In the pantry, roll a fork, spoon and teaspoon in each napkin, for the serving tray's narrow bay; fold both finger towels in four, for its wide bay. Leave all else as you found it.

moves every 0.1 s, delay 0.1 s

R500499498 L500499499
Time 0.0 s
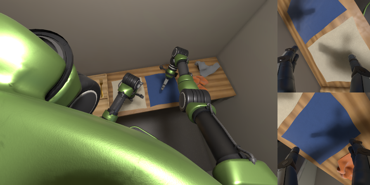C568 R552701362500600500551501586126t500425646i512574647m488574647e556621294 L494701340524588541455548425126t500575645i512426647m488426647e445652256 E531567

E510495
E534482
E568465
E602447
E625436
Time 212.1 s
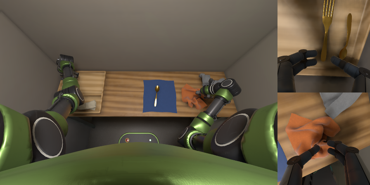C566 R619700334521597514595484472018t500481645i512517647m488517647e567657258 L369716379500600500400500506030t500524629i512477631m488477630e422636303 E500566

hold
L500500499
L500502499t500497499i500502499m500502500
L500503499t500499500i500501500m500500501
L500505499t500498499i500502499m500501499
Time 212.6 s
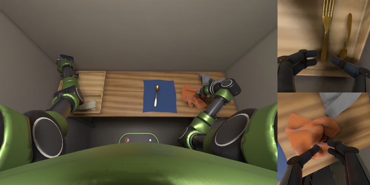C566 R619701334521597514594484472018t500481645i512517647m488517647e567657258 L369716380500600500400500506028t500523629i512478630m488478630e422635304 E500566

L500506500t500500501i500500501m500500501
L500507500m500501500
L500507500
L500506500
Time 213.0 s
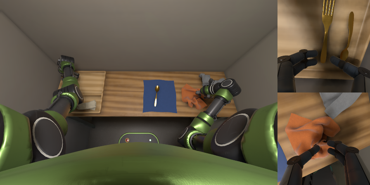C566 R619701334521597514594484472018t500481645i512517647m488517647e567657258 L368718380500600500400500506028t500523630i512478631m488478631e422634305 E500566

L500506500
L500507499
L500507499
L500507499
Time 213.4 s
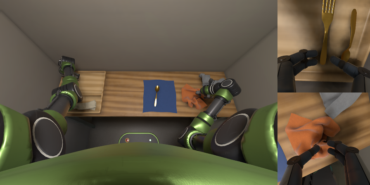C566 R619701334521597514594484472018t500481645i512517647m488517647e567657258 L368721380500600500400500506028t500523630i512478631m488479631e421633306 E500566

L500507499
L500506500
L501507499
hold
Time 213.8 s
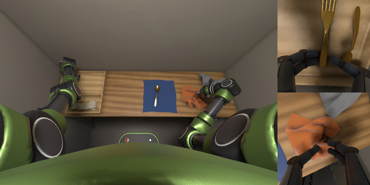C566 R619701334521597514594484472018t500481645i512517647m488517647e567657258 L368723380500600500400500506028t500523630i512478631m488479631e420631308 E500566

R500499499 L501502499
hold
hold
hold
Lt500495500i500506500m500505500
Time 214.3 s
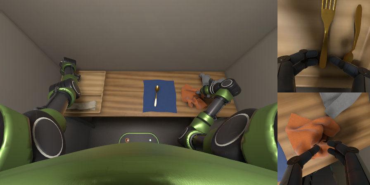C566 R619701334521597514594484472018t500481645i512517647m488517647e567657258 L368724381500600500400500506027t500522629i512478631m488479631e419630310 E500566

hold
L501500498500500500500t500495500m500505500
L501500498t500495500i500506499m500505500
Lt500495500i500506499m500505500
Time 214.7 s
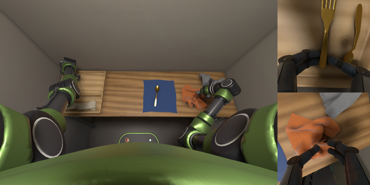C566 R619701334521597514594484472018t500481645i512517647m488517647e567657258 L368724381500600500400500506017t500518629i512483631m488483631e420629310 E500566

Li500505500m500505500
Lt500501500i500501500m500501500
Lt500498499i500501499m500502499
Lt500496498i500503498m500503498
Lt500495498i500503498
Lm500504498
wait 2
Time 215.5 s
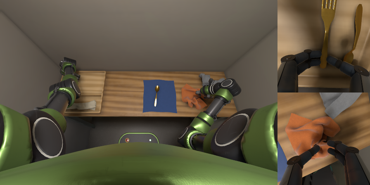C566 R619701334521597514594484472018t500481645i512517647m488517647e567657258 L368724381500600500400500506011t500515629i512487630m488486630e420630310 E500566

hold
Lt500494497i500504498m500504498
Lt500491495i500507497m500507497
Lt500490494i500508496m500508496
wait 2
Lt500494497
hold
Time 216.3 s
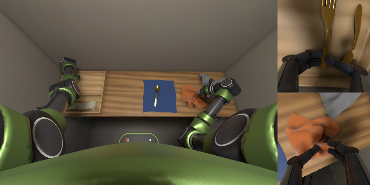C566 R619701334521597514594484472018t500481645i512517647m488517647e567657258 L368724381500600500400500506005t500511626i512489629m488488629e419630310 E500566

hold
L500501498
L499501498
L498501499
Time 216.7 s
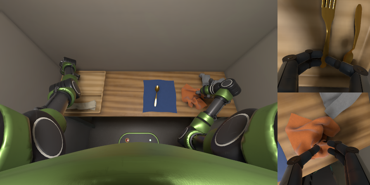C566 R619701334521597514594484472018t500481645i512517647m488517647e567657258 L368724381500600500400500506005t500511626i512490629m488488629e419629310 E500566

L497501499
L496501499
hold
hold
